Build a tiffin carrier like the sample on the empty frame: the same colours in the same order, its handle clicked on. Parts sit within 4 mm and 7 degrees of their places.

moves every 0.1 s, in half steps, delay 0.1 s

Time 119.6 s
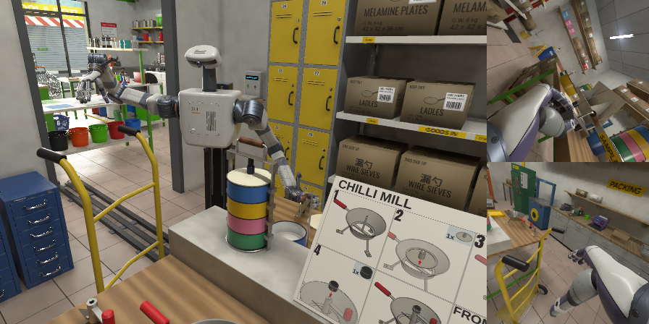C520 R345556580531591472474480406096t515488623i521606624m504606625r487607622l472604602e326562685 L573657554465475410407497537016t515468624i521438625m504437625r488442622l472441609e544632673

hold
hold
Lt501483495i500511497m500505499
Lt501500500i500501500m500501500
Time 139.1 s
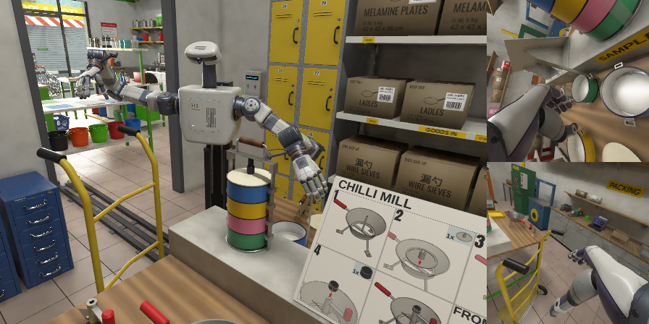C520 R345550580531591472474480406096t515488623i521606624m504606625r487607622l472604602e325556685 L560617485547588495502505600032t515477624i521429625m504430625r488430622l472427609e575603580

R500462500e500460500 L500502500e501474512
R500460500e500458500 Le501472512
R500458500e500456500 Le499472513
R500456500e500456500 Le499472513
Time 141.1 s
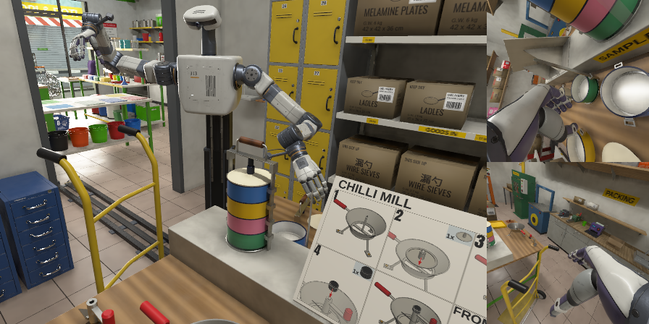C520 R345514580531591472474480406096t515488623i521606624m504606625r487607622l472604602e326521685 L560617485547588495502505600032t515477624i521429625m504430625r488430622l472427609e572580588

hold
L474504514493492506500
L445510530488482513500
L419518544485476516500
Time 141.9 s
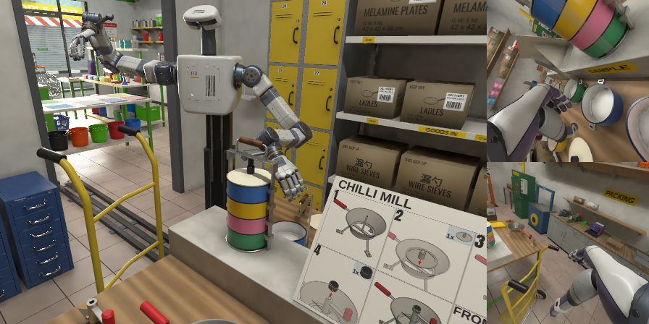C520 R345514580531591472474480406096t515488623i521606624m504606625r487607622l472604602e326521685 L536623498533594491476518595032t515477624i521429625m504430625r488430622l472427609e561595594

L405538553485474516500e436554528
L407538551485474516500e433550529
L407540551485474516500e429548532
L410544550485474516500e426544534
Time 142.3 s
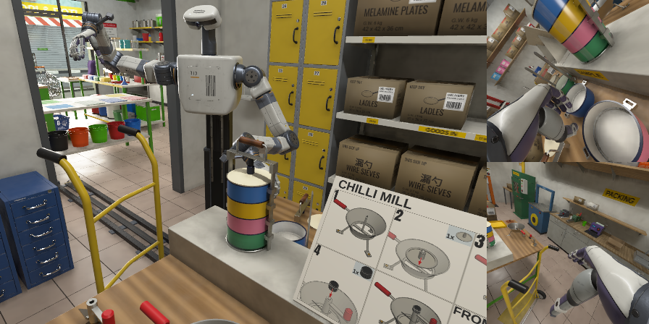C520 R345514580531591472474480406096t515488623i521606624m504606625r487607622l472604602e326521685 L516631509524596485456524586032t515477624i521429625m504430625r488430622l472427609e547606601

L414546547485476516500e428538536
L429542540487478515500
L444534533490482512500
L469518517
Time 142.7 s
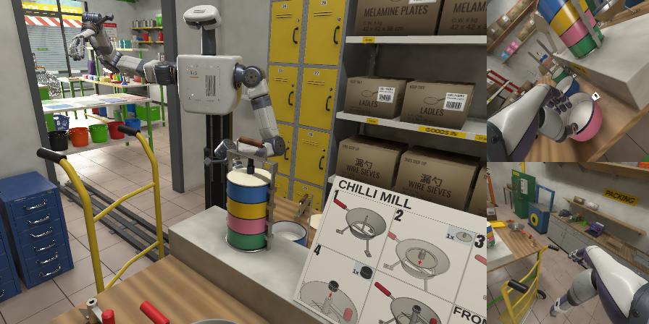C520 R345514580531591472474480406096t515488623i521606624m504606625r487607622l472604602e326521685 L501639518517596479440527576032t515477624i521429625m504430625r488430622l472427609e533613608

L487506507
L500500500500500500500
hold
hold
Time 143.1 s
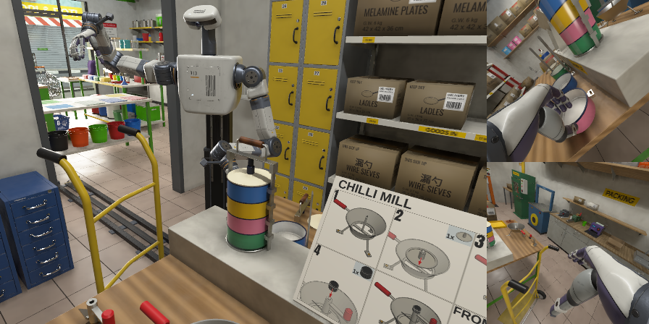C520 R345514580531591472474480406096t515488623i521606624m504606625r487607622l472604602e326521685 L499640518517596479439527575032t515477624i521429625m504430625r488430622l472427609e532613609

L500518500
L500534500
L500542500
L502542500
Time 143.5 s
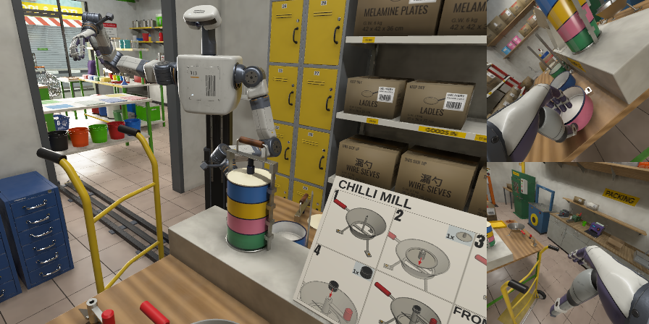C520 R345514580531591472474480406096t515488623i521606624m504606625r487607622l472604602e326521685 L499646518517596479439527575032t515477624i521429625m504430625r488430622l472427609e532613610

L502540500
L500536500
L498522500
hold
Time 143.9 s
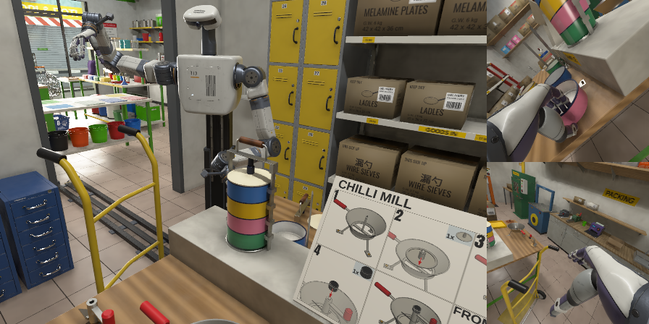C520 R345514580531591472474480406096t515488623i521606624m504606625r487607622l472604602e326521685 L499653518517596479439527575032t515477624i521429625m504430625r488430622l472427609e531614611

hold
L500500500
hold
Lt500495500i500505500m500504500r499505500l500505500
hold
Li500505500m500504500r500506500l500505500
Lt500496500i500505500m500504500r500506500l500506500
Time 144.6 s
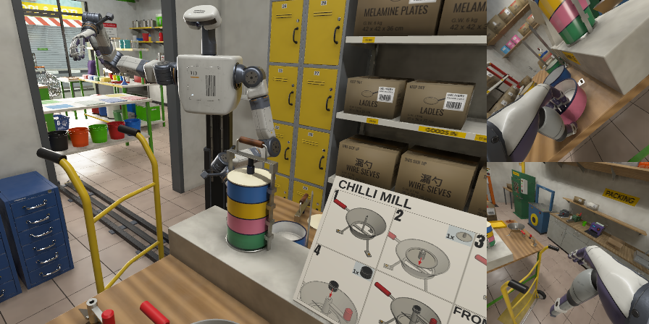C520 R345514580531591472474480406096t515488623i521606624m504606625r487607622l472604602e326521685 L499653518517596479439527575024t515473624i521434625m504433625r487434622l472431609e531614611

Li500505500m500504500r500506500l500506500
Lt500496500i500505500m500504500r500506500l500506500
Lt500496500i500506500m500504500r500506500l500502500
Lt500496500i500505500m500504500r500506500l500500499
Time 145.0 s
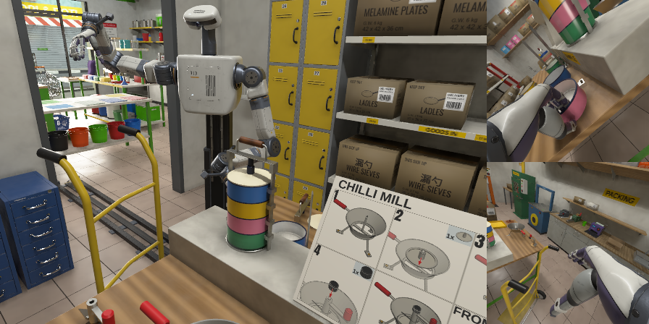C520 R345514580531591472474480406096t515488623i521606624m504606625r487607622l472604602e326521685 L499653518517596479439527575015t515469624i521440626m504438625r487442622l472438610e531614611

Lt500496500i500506500m500504500r500506500l500499500
Lt500496500i500506500m500504500r500505500l500499500
Lt500496500i500506499m500504500
Lm500504500
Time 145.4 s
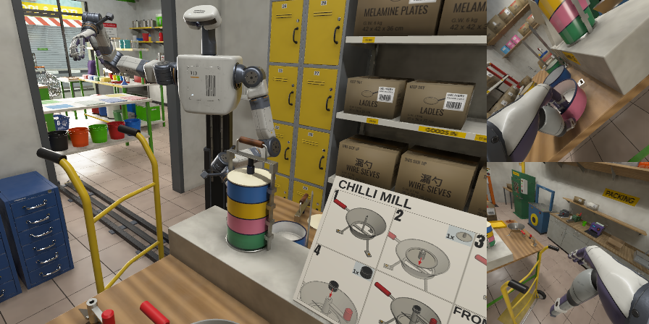C520 R345514580531591472474480406096t515488623i521606624m504606625r487607622l472604602e326521685 L499653518517596479439527575006t515465624i521446626m504442625r487447622l472437609e531614611

Lt500501500i500502500m500505501
Li500501500
Lt500493498i500504498m500500499r501503499l500501500
Lt501483495i499508497m500501498
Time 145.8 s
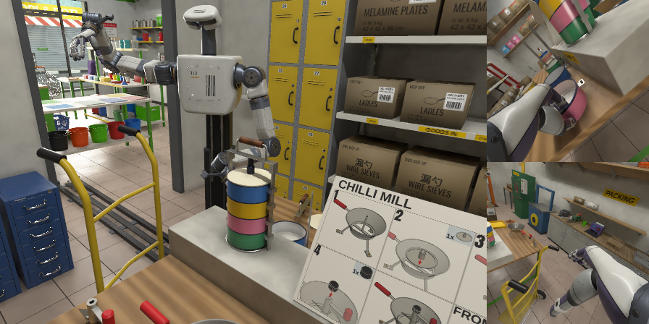C520 R345514580531591472474480406096t515488623i521606624m504606625r487607622l472604602e326521685 L499653518517596479439527575003t515465625i521448626m504448626r487448622l472437609e531614611

Lt502476491i499511495m501503497r501504498l500502500
Lt502477491i499513495
Li499515494r500505498l501502500
Lt501478491m500502499
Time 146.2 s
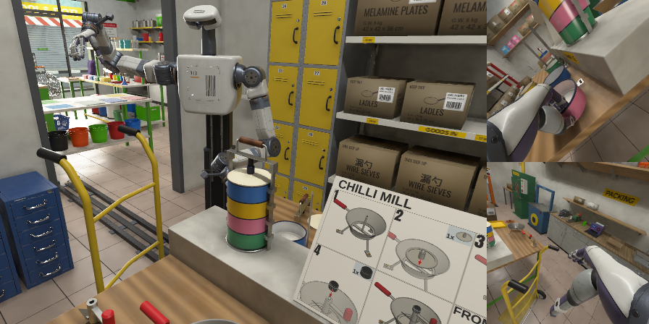C520 R345514580531591472474480406096t515488623i521606624m504606625r487607622l472604602e326521685 L499653518517596479439527575000t516461624i522447626m505449623r488449622l472439609e531614611

Li497515493
Lr501505498l500502500
hold
L500488500e507498492
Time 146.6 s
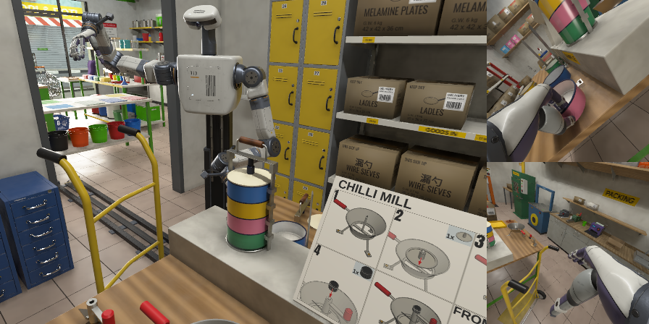C520 R345514580531591472474480406096t515488623i521606624m504606625r487607622l472604602e326521685 L499653518516596479439526575000t515461624i518447626m504450623r487450622l472440609e531614611

L500474500l500502499
L500458500
L502448500
L503432497
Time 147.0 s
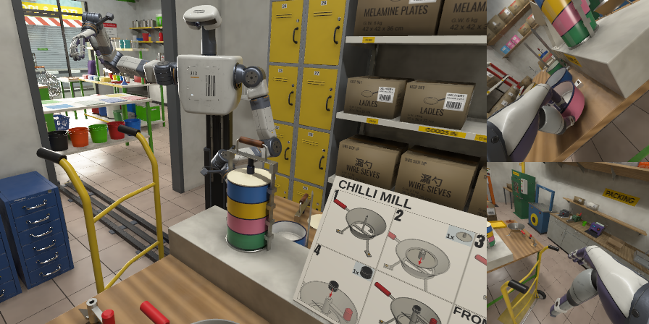C520 R345514580531591472474480406096t515488623i521606624m504606625r487607622l472604602e326521685 L499647518516596479439526575000t515461624i518447626m504450623r487451622l472442609e532613609

L507420494500502500500
L516412486500510500500e525488474
L526404480500518498500e542480468
L535402474500522498500t501479491i502517493r501503499e548476465
